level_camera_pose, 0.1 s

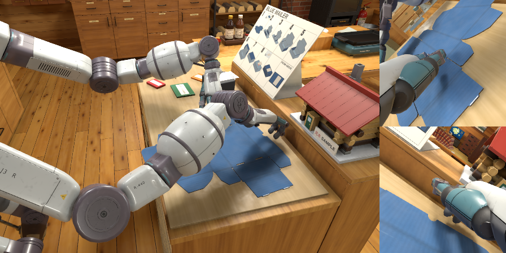R 252 593 763, 19 98 7, 92 -21 34, 0, tips 83 118 98, 33 101 130, 7 105 137. L 91 590 957, 11 99 1, -10 0 100, 35, tips 72 -128 91, 38 -177 120, 6 -189 127. Base. Camera 1388, 0 57 82, 100 1 0
R563648441519598507592479534000t500500500i500500500m500500500 L523647489511599501490500600035t500500500i500500500m500500500 B500500500

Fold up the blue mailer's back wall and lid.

R563649439519598507592479535000t500500499i500501500 L528647490511599500497500600035i499500501m500499499
